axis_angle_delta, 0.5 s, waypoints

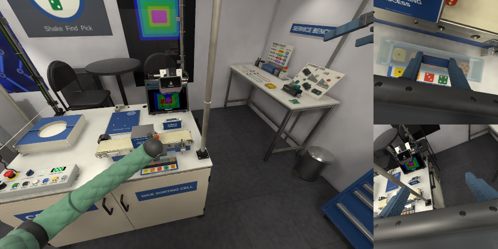R 507 -539 1544, 87 5 -49, -2 -99 -14, 110. L 716 39 953, 54 0 -84, 0 -100 0, 49. Base. Camera 145 -22 1603, 77 -15 -62, -19 -98 0

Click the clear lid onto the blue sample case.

right position: 0.0 0.0 0.0; rotation: -0.55 -0.83 0.01 0.1
left position: 0.0 0.1 -1.5; gripper: 4.0
base: 0.0 0.0 0.0
